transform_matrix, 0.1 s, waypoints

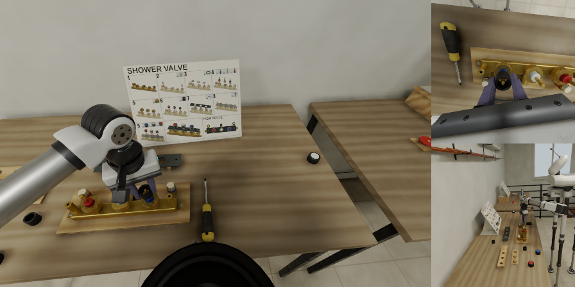R 508 151 120, 0 0 -100, -30 95 0, 31. Base. Head -6 47. Camera 249 -8 559, 68 -7 -73, -10 -100 0
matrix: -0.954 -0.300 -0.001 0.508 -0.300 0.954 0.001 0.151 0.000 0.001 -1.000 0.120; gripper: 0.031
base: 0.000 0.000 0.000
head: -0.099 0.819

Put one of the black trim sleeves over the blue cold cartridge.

matrix: -0.956 -0.293 -0.005 0.509 -0.293 0.956 -0.003 0.151 0.005 -0.001 -1.000 0.115; gripper: 0.023
